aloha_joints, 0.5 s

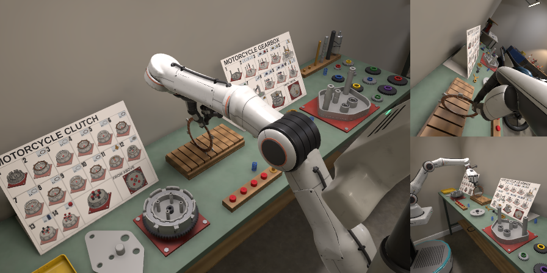R joints -25 34 61 -76 109 64, 717 131 1020, 3 -7 -100, 30 -95 8, 0, tips 21 58 176, 23 76 178, 9 62 98, -14 57 87, -30 57 79. Torso joints 415. Base. Camera -196 434 1727, 74 -25 -63, -33 -95 -1
[-0.428, 0.602, 1.071, -1.329, 1.905, 1.123, 0.00, 0.021, 0.058, 0.176, 0.023, 0.076, 0.178, 0.009, 0.062, 0.098, -0.014, 0.057, 0.087, -0.030, 0.057, 0.079, 0.415, 0.000, 0.000, 0.000]

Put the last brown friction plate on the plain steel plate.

[-0.341, 0.467, 1.053, -1.157, 2.126, 0.921, 0.00, 0.025, 0.089, 0.163, 0.029, 0.045, 0.164, 0.009, 0.063, 0.090, -0.015, 0.059, 0.081, -0.030, 0.059, 0.073, 0.415, 0.000, 0.000, 0.000]
